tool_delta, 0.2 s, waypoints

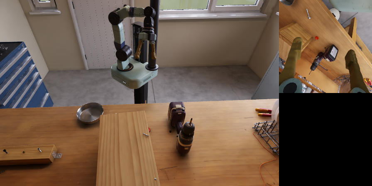R 31 457 834, -9 90 -43, 83 30 47, 100. Camera 1646, -1 66 76, 100 1 0

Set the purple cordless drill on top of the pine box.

R499501501500500503500
